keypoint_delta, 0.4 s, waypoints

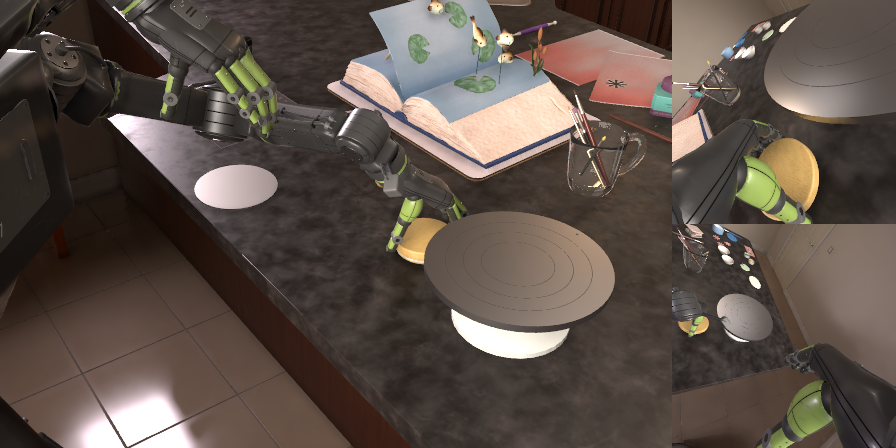R -137 417 818, 0 100 0, 98 0 -18, 96, tips 15 -12 123, 21 106 124, 4 106 125, -13 107 122, -28 104 102. L 137 768 1054, -1 100 0, -98 -1 -22, 96, tips 15 10 124, 21 -99 125, 4 -101 125, -13 -98 121, -27 -94 107. Camera 794, -1 57 82, 100 1 0

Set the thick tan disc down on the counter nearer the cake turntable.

R500500500500500500500500500 L500506500514499503486499497t499488503i499506502m500505501r501502500l500500500
